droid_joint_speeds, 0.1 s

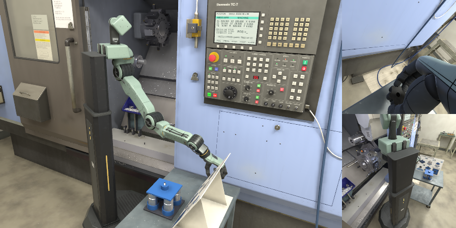R joints 77 44 48 28 -66 -49, 343 -684 835, 1 0 -100, 84 -55 1, 39, tips 20 26 149, 31 86 150, 8 82 149, -13 49 73. Torso joints 644. Base. Camera -581 -1638 1688, 51 79 -34, 85 -53 2

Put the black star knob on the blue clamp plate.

[0.08, -0.32, 0.91, -0.03, -0.50, 0.41, 0.79, 0.000, 0.040, -0.015, -0.003, -0.016, -0.009, -0.008, -0.030, -0.015, 0.000, 0.001, -0.009, 0.000, 0.000, 0.000, 0.00]
